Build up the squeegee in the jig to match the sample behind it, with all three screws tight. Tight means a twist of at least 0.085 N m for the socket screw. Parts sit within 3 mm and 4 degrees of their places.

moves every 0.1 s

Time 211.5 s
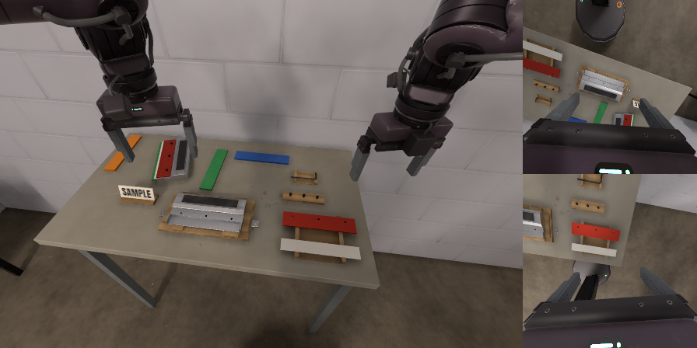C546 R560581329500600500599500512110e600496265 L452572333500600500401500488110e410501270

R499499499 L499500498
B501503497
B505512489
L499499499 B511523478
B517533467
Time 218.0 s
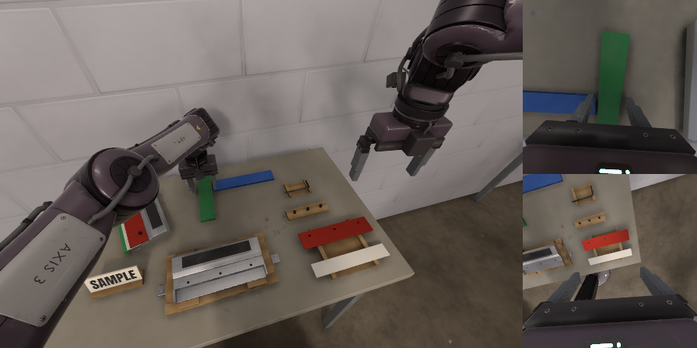C547 R560581328500600499599500512110e600496262 L451649375500600499403500476059e448559298

hold
hold
hold
hold
hold
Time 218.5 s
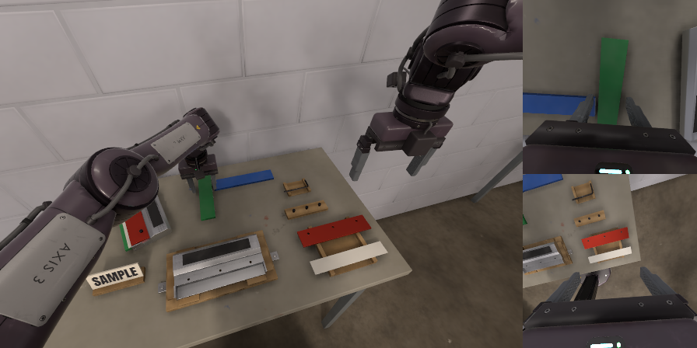C546 R560581329500600500599500512110e600496265 L451648376500600500403500476059e448559300

hold
L499498496
hold
L499498494
L499499491
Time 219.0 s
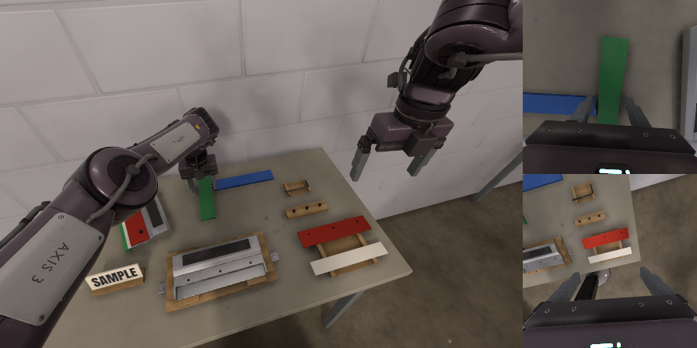C546 R560581328500600500599500512110e600496264 L451647376500600500403500476059e447559300

L500497488
L501498486
L502499486e484496500
R499499498 Le493501500
Re497499504
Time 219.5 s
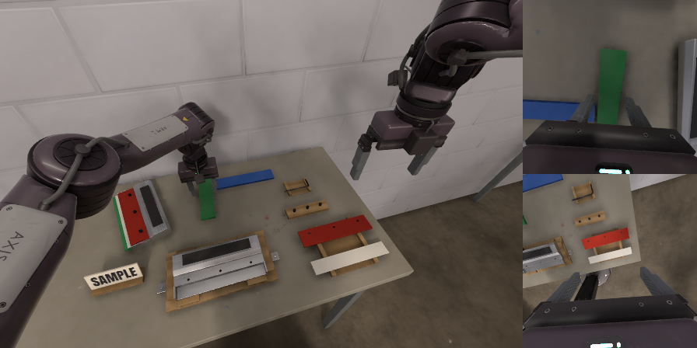C546 R560580328500600500599500512110e600496264 L452646371500600500403500476059e438553300

L500499496e505503500
Le504504500
hold
hold
hold
L498499496
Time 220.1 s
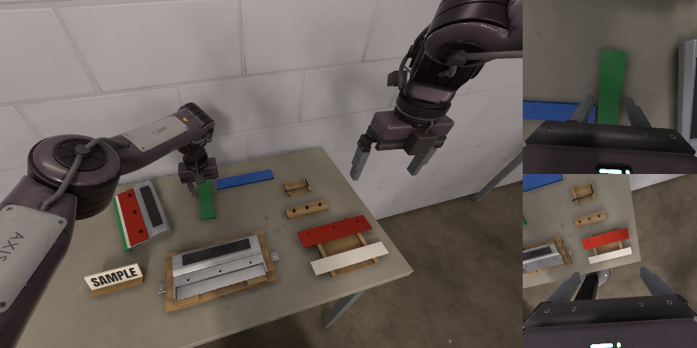C546 R560580328500600500599500512110e600496264 L452647371500600500403500476059e438553300

L498499495
L497498495
hold
L499499497
hold
hold
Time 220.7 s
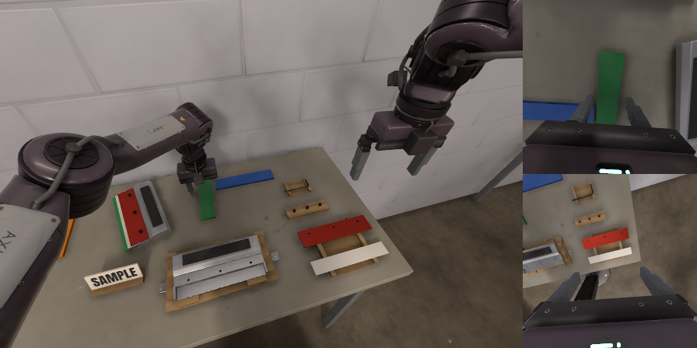C546 R560580328500600500599500512110e600496264 L452646370500600500403500476059e436553300

L499507502
L499514507501500499500
L500514506e532526498
L499510502e527522497
L500506498e514512498
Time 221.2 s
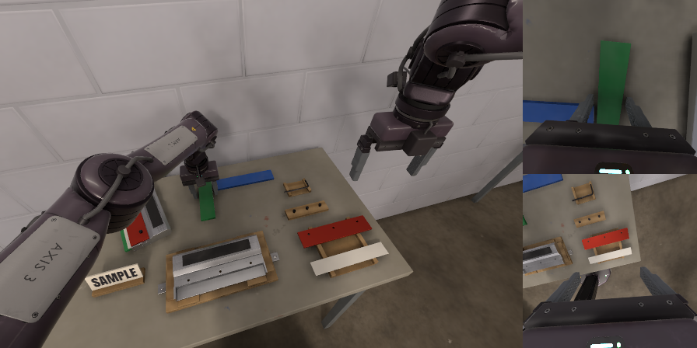C546 R560581328500600500599500512110e600496264 L452653373501600500403501476059e447562299

hold
hold
L499499496500500500460
L499499496500500500460
L499499495500500500460
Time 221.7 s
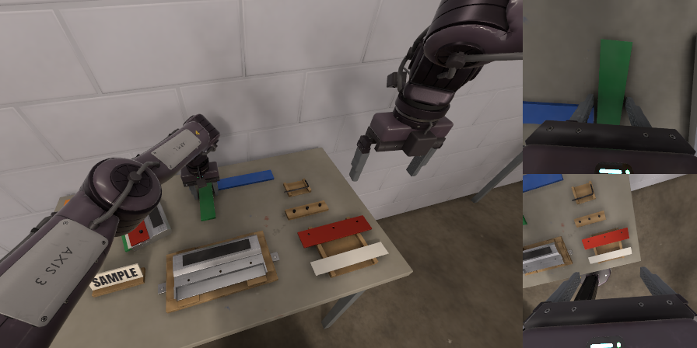C546 R560581328500600500599500512110e600496264 L452654374500600500403500476059e448563299

hold
L499498496
L499498496500500500460
L499499496500500500490
L499499496500500500490
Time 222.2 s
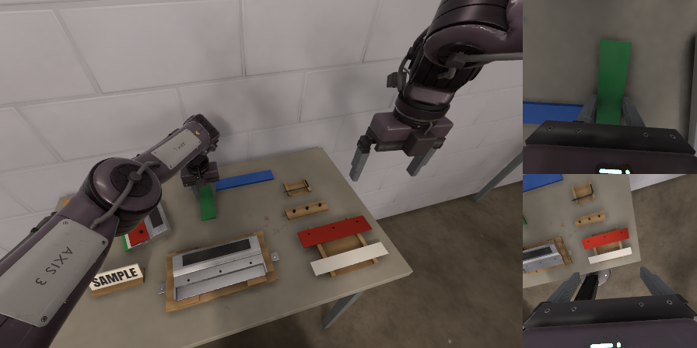C546 R560581328500600500599500512110e600496264 L452654374500600500403500476046e448563299

L499499496500500500490
hold
hold
hold
hold
L499489495
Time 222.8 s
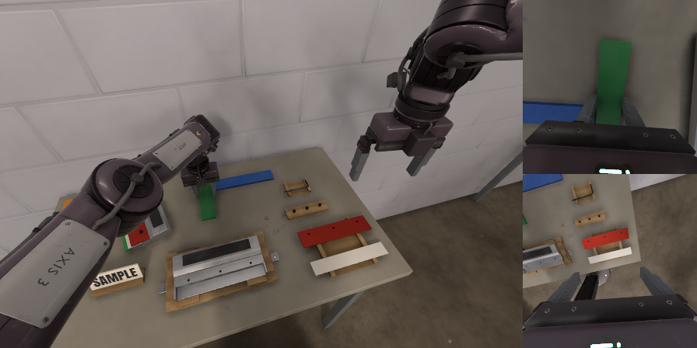C546 R560581328500600500599500512110e600496264 L452654374500600500403500476046e448563299

L499477495
L499463494
L500456489500501500500
L502463481500508500500
L504476473500515501500e461471495
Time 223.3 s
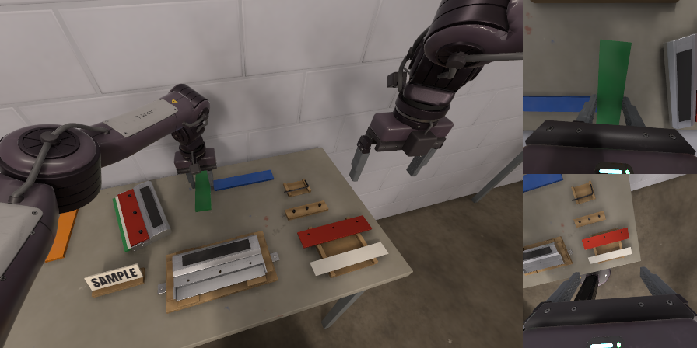C546 R560581328500600500599500512110e600496264 L453635369499600501401500484046e434549300

L507488466500518502500e470474493
L509496462499520502500e475481492
L510500461499521502500e478489492
L509499462500521502500e483490493
L509499462500521502500
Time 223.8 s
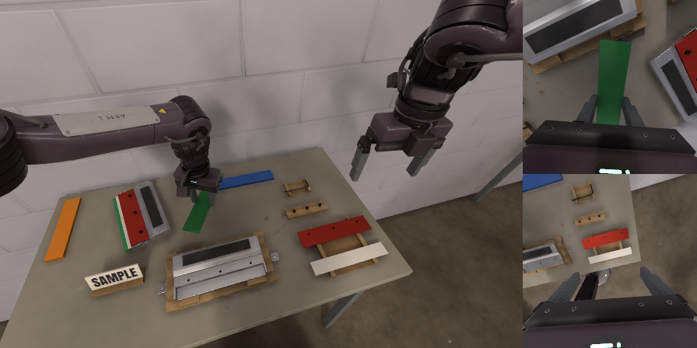C546 R560581328500600500599500512110e600496264 L457634352496600502402495519046e417538295

L509499462500520502500
L509499462500520502500
L509500463500521502500
L509499464501521502500
L510499463501520501500e494492495
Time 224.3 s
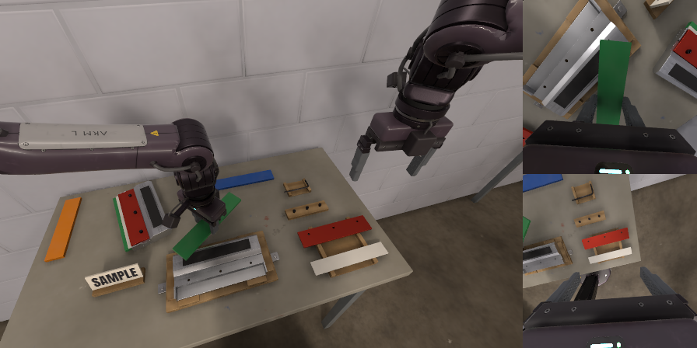C546 R560581329500600500599500512110e600496264 L463633330493600506420491559046e411535291

L510499463501520501500
L509499463501521502500
L509500463501521502500
L510500464502520501500
L510499464502520501500e502494500
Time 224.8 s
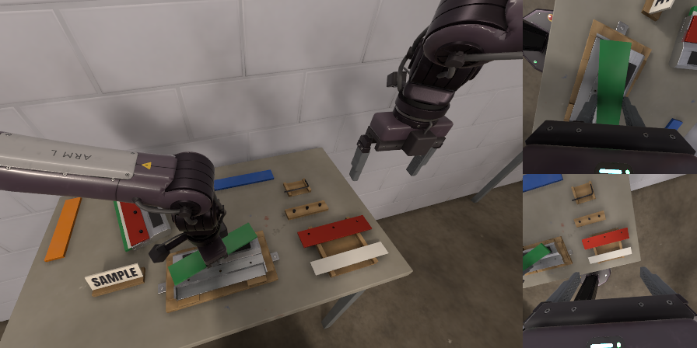C546 R560581329500600500599500512110e600496265 L469634312493599511445487583046e409532290

L509500465502520501500e505494501
L509506468502519501500e505499503
L507513473501515500500e507508505
L504519483500508500500e504518507
L501522493500503500500e501521506
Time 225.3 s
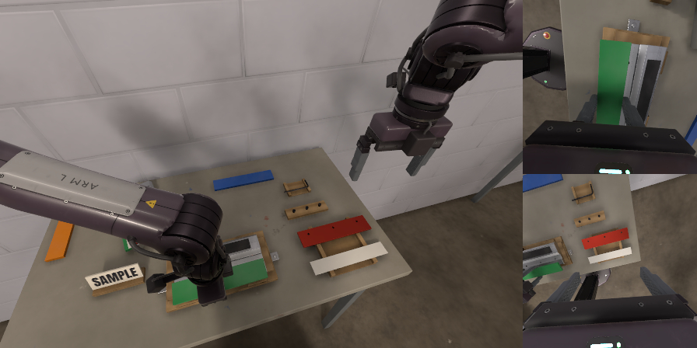C546 R560581329500600500599500512110e600496265 L473639297496599515472484595046e412534292

L499515499
hold
hold
hold
hold
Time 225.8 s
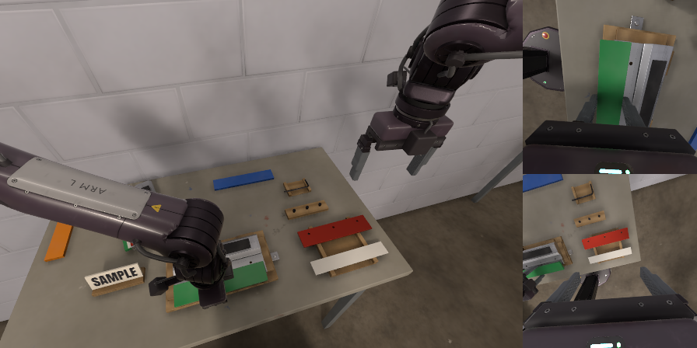C546 R560580329500600500599500512110e600496265 L473643297496599515473484595046e413537293

hold
L500499500
L500500501
L500500501
hold
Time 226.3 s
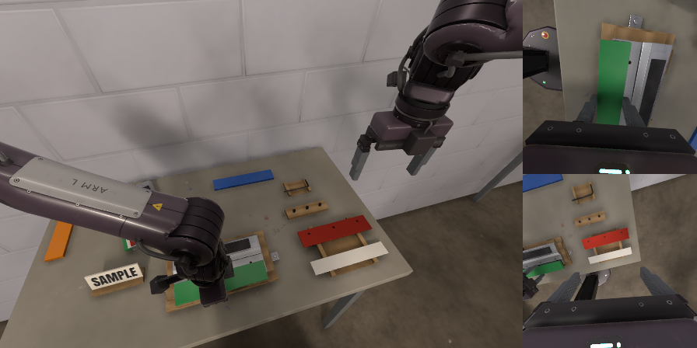C546 R560580329500600500599500512110e600496265 L473643298496599515473484595046e413537293

hold
L499503499
L499506499
L499507499500499500500
L500506500
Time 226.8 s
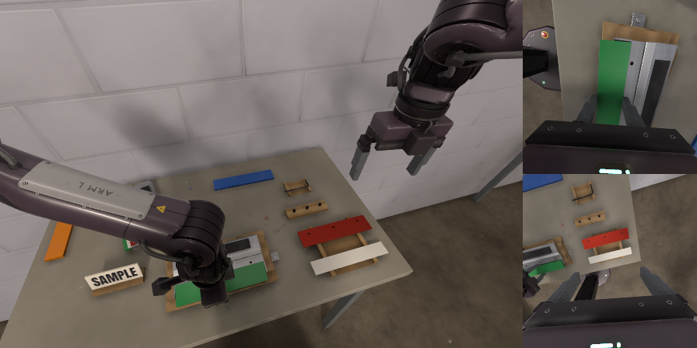C546 R560580329500600500599500512110e600496265 L473646298496599515472484595046e413539293

L500506499
L500506499500500500514
L499504499500500500505
hold
hold
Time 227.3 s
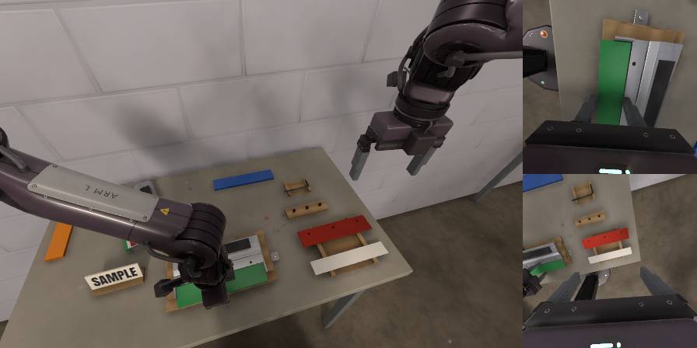C546 R560580329500600500599500512110e600496265 L473648298496599515472484595057e414540294

hold
hold
hold
hold
L500491498
L499480498
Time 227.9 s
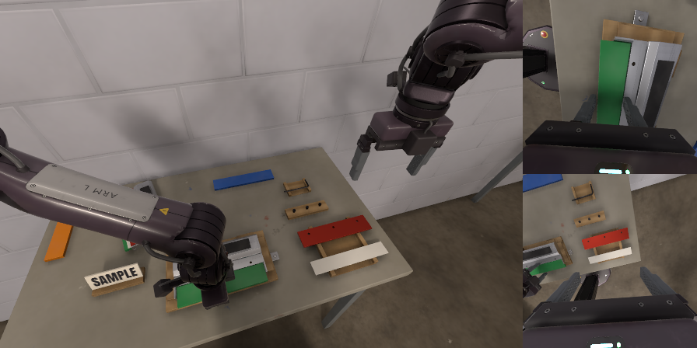C546 R560580329500600500599500512110e600496265 L473647298496599515472484595051e413540294

L493470498
L484466498e479476484
L470474497e467480476
L457485495
L450493495
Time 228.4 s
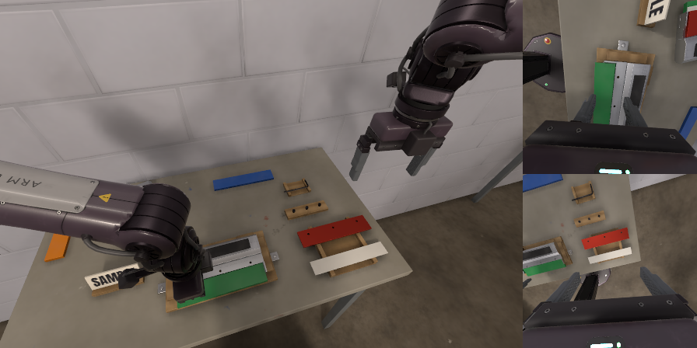C546 R560581329500600500599500512110e600496265 L463633297496599515472484595051e398531282

L449494496
L450495495
L451495494500500501500e463507448
L451494495e468510445
L452494495e473518443
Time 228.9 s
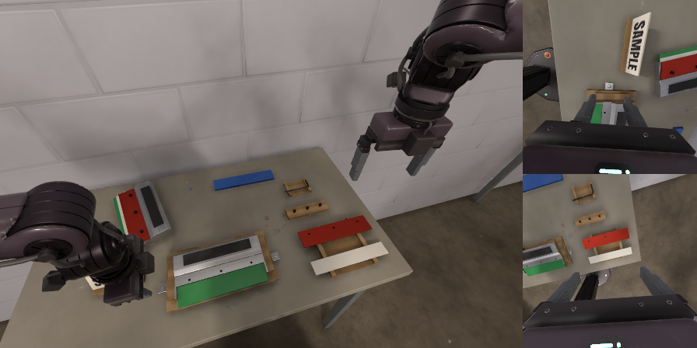C546 R560581329500600500599500512110e600496265 L434630295496599515472484595051e376535253

L451495495e478523441
L452495495e485529445
L452495495
L453495495
L463495496
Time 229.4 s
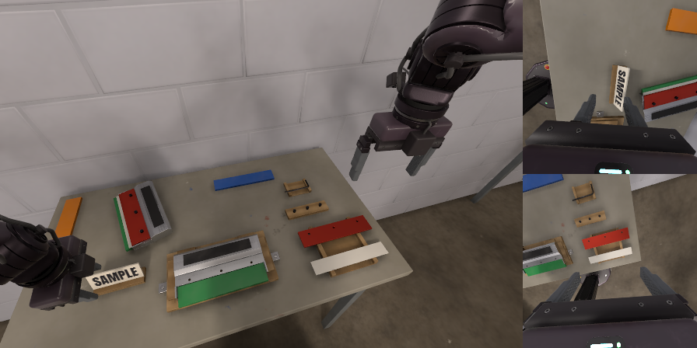C546 R560581329500600500599500512110e601496265 L407628293496599515472484595051e369551223

L474497497
L486498499
hold
L501499499
hold
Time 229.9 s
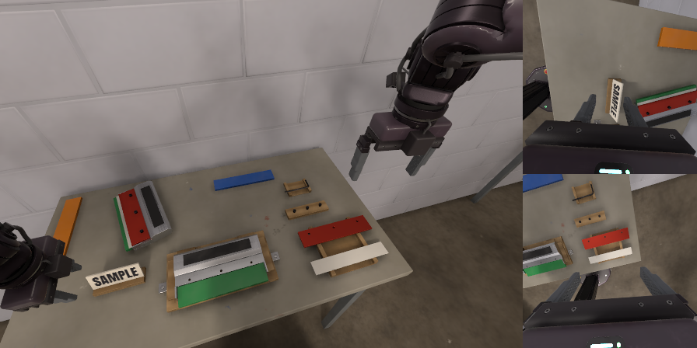C546 R560581329500600500599500512110e600496265 L400627292496599515472484595051e369554217

hold
hold
L501499499
hold
L502499499
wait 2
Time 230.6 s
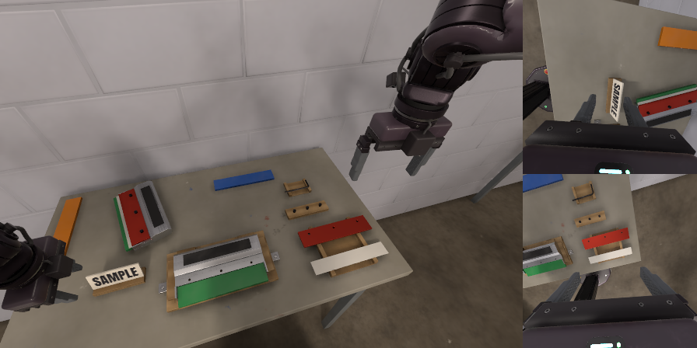C546 R560581329500600500599500512110e600496265 L400627292495599515472484595051e369554218

L500499499
hold
R503499499
R507499500501500500500
R512498500502501500500
R517498499502501501500
R521498499502501501500e507502489
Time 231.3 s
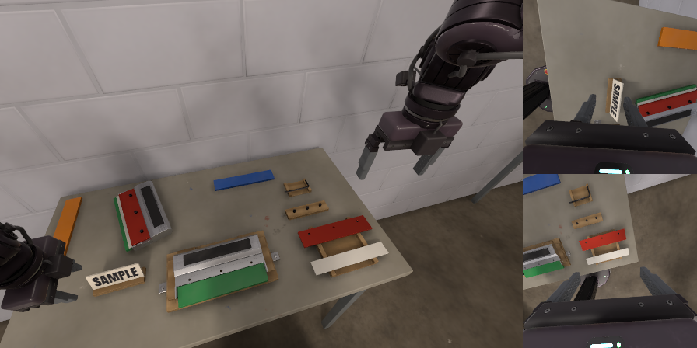C546 R565580329500600502599500511110e603498263 L400627292496599515472484595051e369554218

R524498499503501501500e508502487
R527498499504501501500e511504485
R529500497504501501500e512507484
R531502495503501501500e513509483
R532504494503501502500e515511482
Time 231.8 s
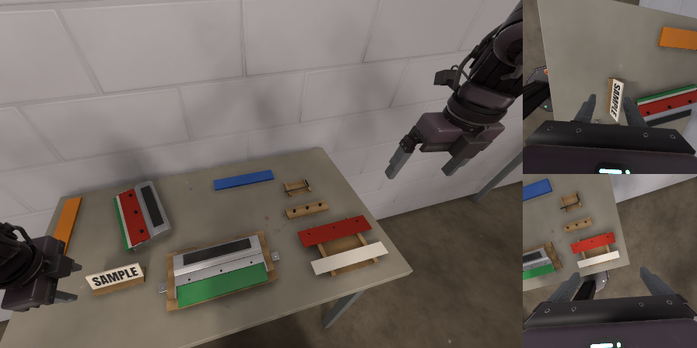C546 R577580329497600507600502509110e610501253 L400627292496599515472484595051e369554218

R531507493503500503500e516514481
R529511490503499503500e517517481
R527515489503498503500
R523518488503496504500
R518522488502495504500e516526486
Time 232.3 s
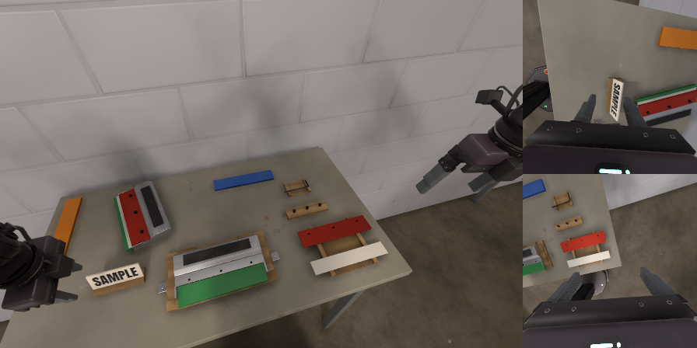C546 R594587324489599513599509513110e619512242 L400627292495599515472484595051e369554218

R512525489502494504500e515529490
R505528490502492505500e514531492
R498530491502489505500e513532496
R492531492501487505500e513533499
R486532493501486504500e511534504
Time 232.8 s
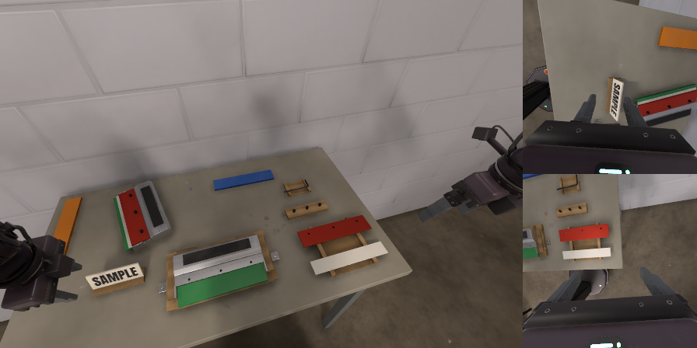C546 R596603320477596513593518531110e627529238 L400627292495599515472484595051e369554218

R480532495502484504500e508534509
R475529496502482503500e506532513
R471527497503480502500e504530516
R469525498503479502500e503528519
R468522498503478501500e501522522
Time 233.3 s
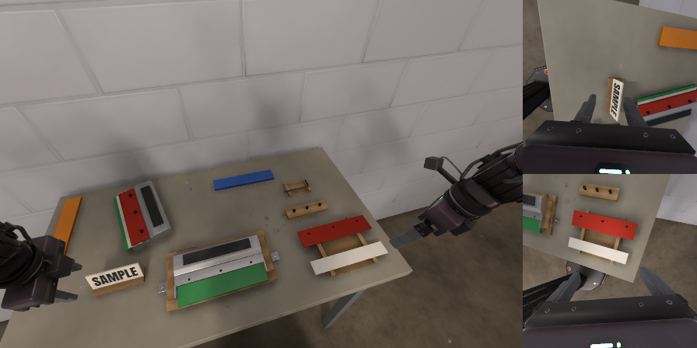C546 R582619318468594507575521562110e630545244 L400626292495599515472484595051e369554218

R469519498503477499500e498518526
R470517498504476498500
R473515498504476498500e496513525
R477512497504477496500e494507526 Le500496503
R481510498504477495500e493502526 Le500499502
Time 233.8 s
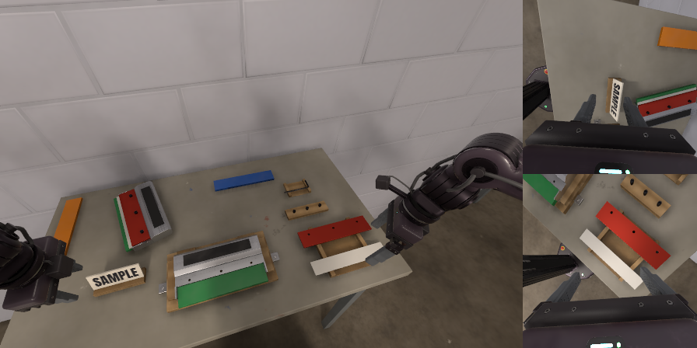C546 R567630317470595499542514590110e628553257 L400627292495599515472484595051e369554218

R484508499505476494500
R488507499504478493500e492496524 Le499499501
R492507498504480493500
R496504500504482493500
R499504499503484493500
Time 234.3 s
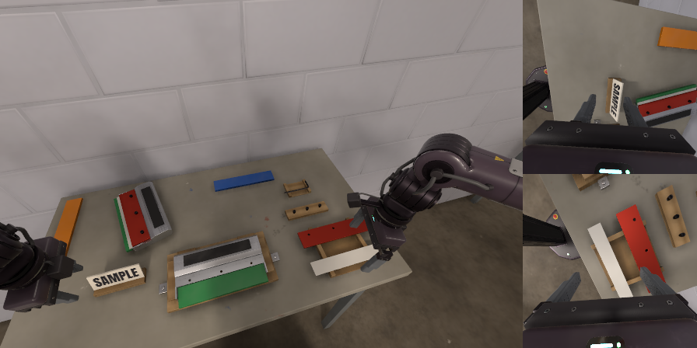C546 R561634317483599497503504600110e624553269 L400628292495599515472484595051e369555218

R502502501503485493500e492484516 Le499499502
R504501501502487493500
R505499502503488493500e493484512
R505500500502490494500e494489508 Le499499502
R505499500501492496500e495492507
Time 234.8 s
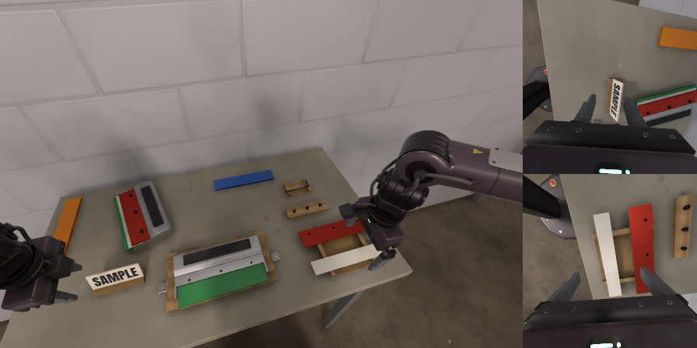C546 R563634318496600499479500598110e621545276 L400627292495599515472484595051e369554218

R504500500501494497500e497494505
R503500500501496497500
R502499500
hold
hold
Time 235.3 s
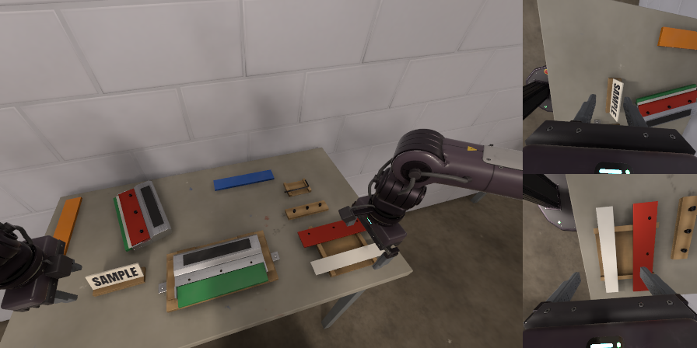C546 R564634319500600500472500596110e620544277 L400627292495599515472484595051e369554218

hold
hold
hold
R501499498
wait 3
R500512499500500500460
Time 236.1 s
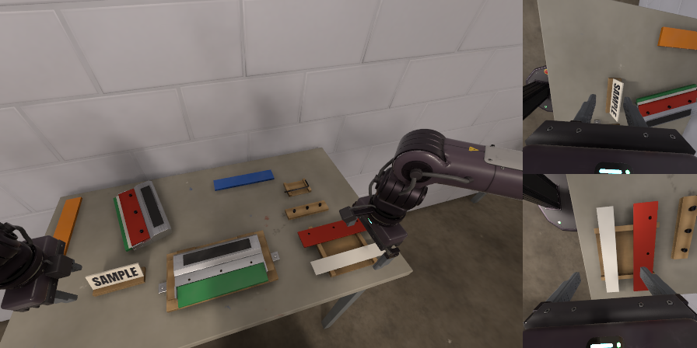C546 R564633319500600500472500596110e620544277 L400627292495599515472484595051e369554218

R500524499500500500460
R501527499501499500460
R500524499501499500460
R500514498500500500460
R500503498500500500470
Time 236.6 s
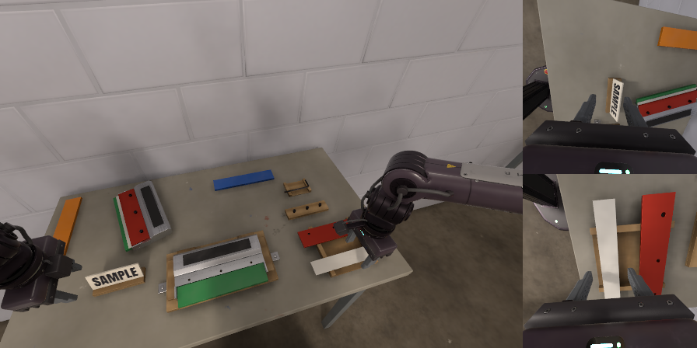C546 R564645318500600500472500596065e619547279 L400627292495599515472484595051e369554218

R500499499
hold
hold
hold
R500506499
R500512499500501500500
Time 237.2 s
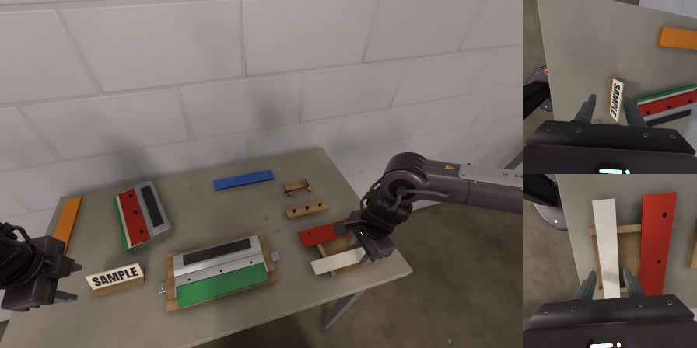C546 R563647319500600500472500596049e619547280 L400627292495599515472484595051e369554218

R501512499
R501509500e497499505
R500505499
hold
hold
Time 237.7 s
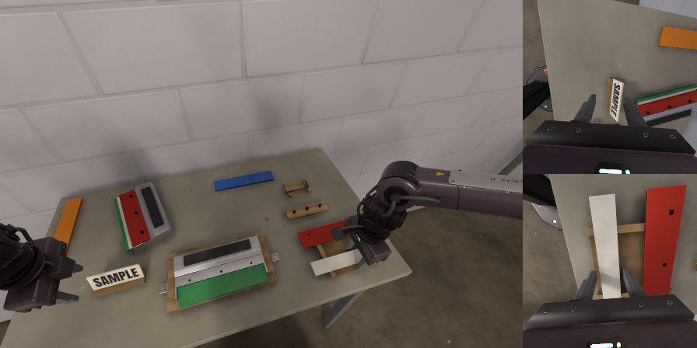C546 R564652319500600500472500596049e618549282 L400628292495599515472484595051e369554218

R500499499500500500460
R500500499500500500460
R501500499500500501460
R501499499501500501460
R501499499501500500490
R500500499500500500490
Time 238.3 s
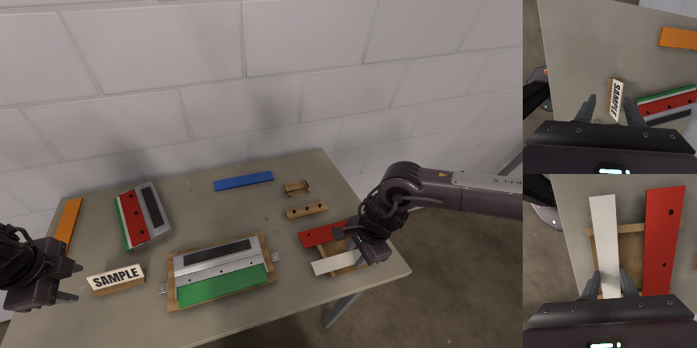C546 R564652319499600500472499596035e618549281 L400628292495599515472484595051e369554218

R500500500500500500490
hold
hold
hold
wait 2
R500489499
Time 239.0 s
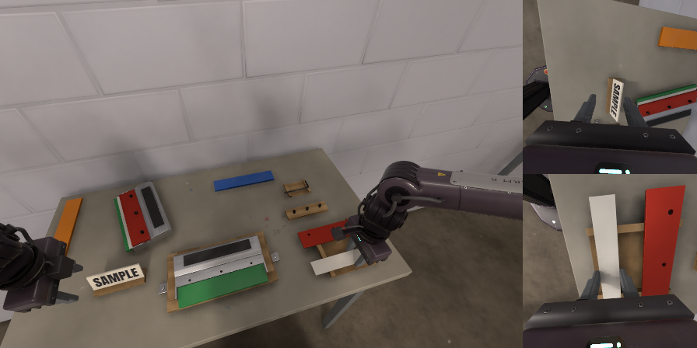C546 R564651319500600500472500596035e618549281 L400628292495599515472484595051e369554218

R499479498
R491470497
R481468495
R466478492
R454491490e473489533
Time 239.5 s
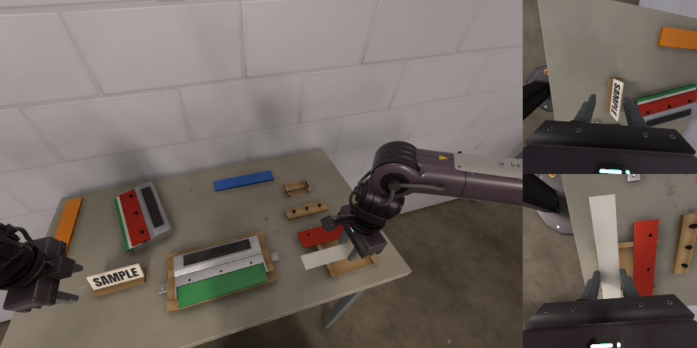C546 R552638317500600501473499596035e616545284 L400627292495599515472484595051e369554218

R449498489
R449499490
R449499488
R450499488
R450499488501499501500e454499528
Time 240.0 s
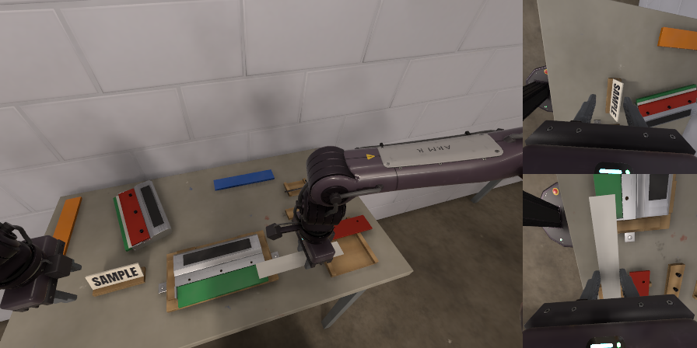C546 R524637310500600501472499596035e595542303 L400626292495599515472484595051e369554218

R450500488e452496524
R450500489e447491520
R450499489e447494516
R450499489e449499512
R451500489e449503507
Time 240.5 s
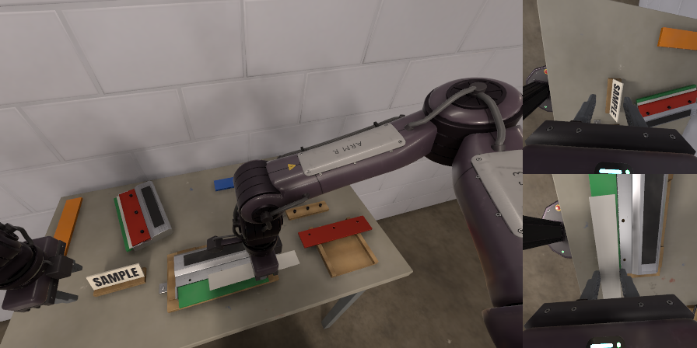C546 R496638305500600501472499596035e566540313 L401627292495599515472484595051e370554218

R452501489e449503503
R455504489e449495498
R470512493501500501500e463498497
R487517497
R498512499
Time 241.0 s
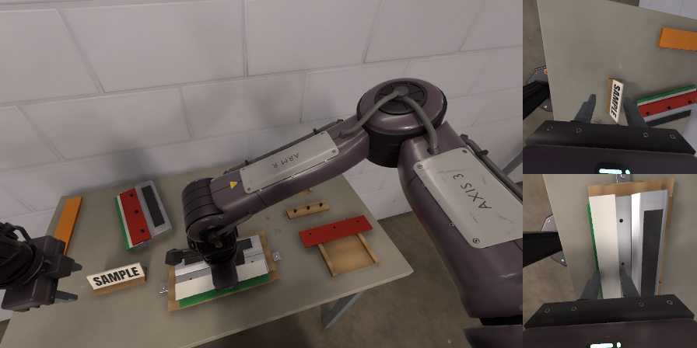C546 R480643301500600502472498596035e545540313 L401627292496599515472484595051e370554218

R502504500
hold
hold
R501503498
R502507499
